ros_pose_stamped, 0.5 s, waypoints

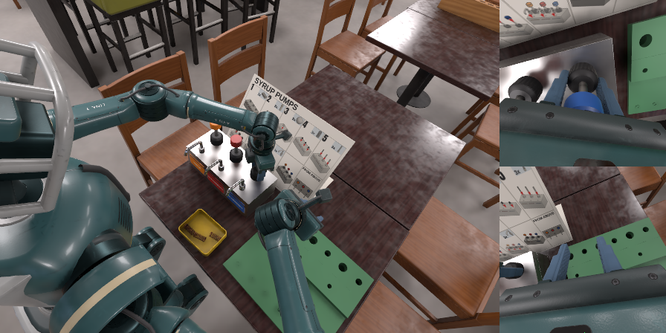R 470 -319 242, 69 -13 -71, -18 -98 0, 44. L 518 -102 140, 0 0 -100, -47 -88 0, 45. Base. Camera 122 -376 850, 45 35 -82, 69 -72 7
right_pose: {position: {x: 0.4699, y: -0.3190, z: 0.2420}, orientation: {x: 0.920, y: -0.082, z: 0.380, w: 0.035}}
right_gripper: {position: 0.0441}
left_pose: {position: {x: 0.5178, y: -0.1018, z: 0.1400}, orientation: {x: -0.970, y: 0.244, z: -0.002, w: 0.000}}
left_gripper: {position: 0.0447}
base: {forward: 0.0000, left: 0.0000, turn_left: 0.000}

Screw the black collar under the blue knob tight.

right_pose: {position: {x: 0.4695, y: -0.3190, z: 0.2422}, orientation: {x: 0.920, y: -0.083, z: 0.381, w: 0.035}}
left_pose: {position: {x: 0.5160, y: -0.1028, z: 0.1412}, orientation: {x: -0.953, y: 0.303, z: -0.001, w: -0.001}}
left_gripper: {position: 0.0597}
base: {forward: 0.0001, left: 0.0000, turn_left: 0.000}
